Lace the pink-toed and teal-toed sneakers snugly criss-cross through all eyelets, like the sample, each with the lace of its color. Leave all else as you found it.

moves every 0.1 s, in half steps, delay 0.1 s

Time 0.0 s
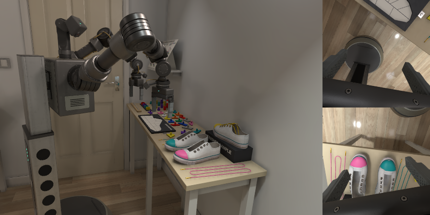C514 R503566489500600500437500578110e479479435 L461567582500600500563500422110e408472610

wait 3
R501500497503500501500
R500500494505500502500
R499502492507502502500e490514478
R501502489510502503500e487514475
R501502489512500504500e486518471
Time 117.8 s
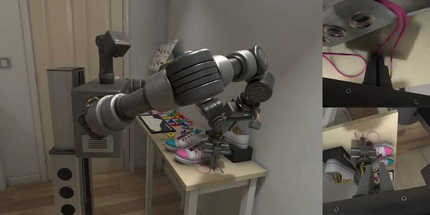C514 R562560427482582554405500468012e518508357 L567623466500600500599500488003e532530512

L500480500
L500472500
L498476501
L498486501
hold
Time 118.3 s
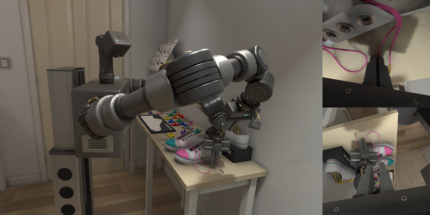C514 R562560427482582554405500468012e518508357 L566619466500600500599500487003e531527513

hold
hold
L501486502
R499502503 L499468504499498498500
R500510513500498500500 L499436515501488496500
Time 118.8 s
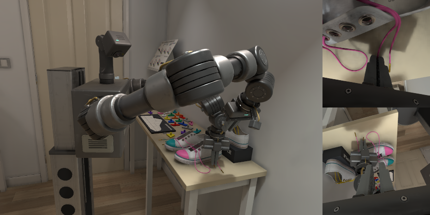C514 R562560427482582554405500468012e518508357 L567617466500600500599500488003e531526513

R501522529 L495408529501474491500
R503540552501494502500e526518521 L490380546501458485500
R502554567503494501500 L483372563496450482500
R502548563503494501500 L469382576487458486500
R501536546502496499500 L453394586476472491500
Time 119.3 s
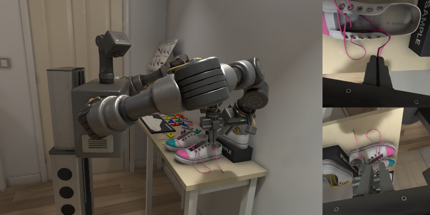C514 R563569437479581554407500464012e522511361 L564593475511599500598489516003e528510525

R502518525 L436406591467488496500
L427410595462496500500
R501498502500500500500 L423414596459500503500
L425416595459502503500
L425414595458502502500
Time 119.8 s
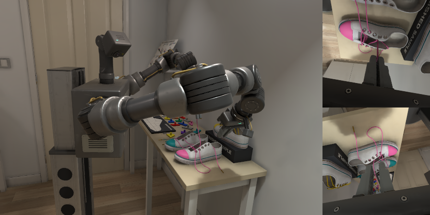C514 R563572442478581554407500463012e526514364 L549570497515595473596493527003e518501569

L427408595458502500500e387530672
L436398591460502499500e380532649
L449390585463502496500
L459384579464502493500
R499500498 L466380575463502491500
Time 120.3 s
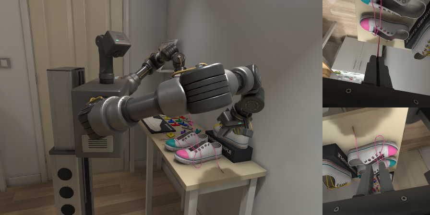C514 R563572442478581554407500463012e526514364 L534546519517581444596499528003e492507608

L468378574463502491500
L469378576463502491500
L468378574465500491500
L471386569467500490500e436524530
L476408555474500492500
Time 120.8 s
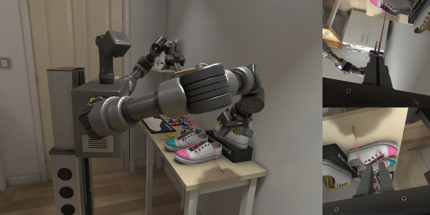C514 R563572442478581554407500463012e526514364 L526517538522559423596500528003e471516623

L482434540482502496500
L489460523489502498500
L496478512
L499490504
hold
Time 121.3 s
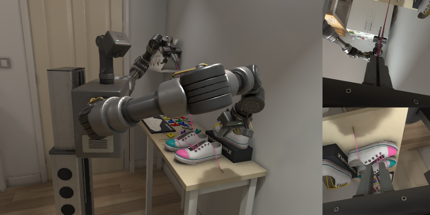C514 R563572442478581554407500463012e526514364 L523505545523549416596500527003e464519626

hold
hold
hold
R500500500
hold
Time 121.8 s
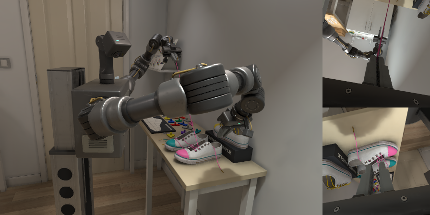C514 R563572442478581554407500463012e526514364 L523504545523549416596500527003e465518626

hold
hold
hold
hold
hold
